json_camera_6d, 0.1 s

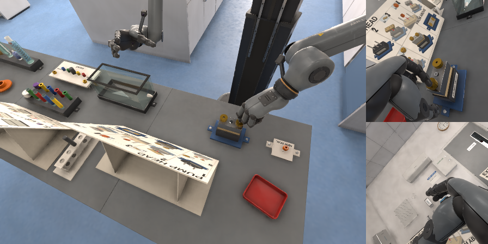R -152 -248 575, 57 56 -60, -80 22 -56, 96, tips 17 -13 122, 29 106 123, 6 107 125, -18 107 121. L 222 -10 597, 8 52 85, 94 -32 11, 23, tips 17 -17 123, 26 -70 124, 6 -44 75, -13 -40 67. Base. Camera 1420, -8 -53 -85
{"right": {"position": [-0.152, -0.248, 0.575], "rotation": [0.177, -0.800, -0.574, -0.799, 0.223, -0.558], "gripper": 0.096, "thumb": [0.017, -0.013, 0.122], "index": [0.029, 0.106, 0.123], "middle": [0.006, 0.107, 0.125], "ring": [-0.018, 0.107, 0.121]}, "left": {"position": [0.222, -0.010, 0.597], "rotation": [-0.329, -0.789, 0.520, 0.941, -0.322, 0.105], "gripper": 0.023, "thumb": [0.017, -0.017, 0.123], "index": [0.026, -0.070, 0.124], "middle": [0.006, -0.044, 0.075], "ring": [-0.013, -0.040, 0.067]}, "base": [0.000, 0.000, 0.000]}

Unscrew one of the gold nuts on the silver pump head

{"right": {"position": [-0.153, -0.247, 0.575], "rotation": [0.177, -0.799, -0.575, -0.800, 0.224, -0.557], "gripper": 0.096, "thumb": [0.017, -0.013, 0.122], "index": [0.029, 0.106, 0.124], "middle": [0.006, 0.107, 0.125], "ring": [-0.018, 0.107, 0.121]}, "left": {"position": [0.219, -0.010, 0.597], "rotation": [-0.329, -0.788, 0.521, 0.940, -0.327, 0.100], "gripper": 0.030, "thumb": [0.017, -0.017, 0.124], "index": [0.027, -0.084, 0.125], "middle": [0.006, -0.044, 0.074], "ring": [-0.013, -0.040, 0.067]}, "base": [0.000, 0.000, -0.001]}
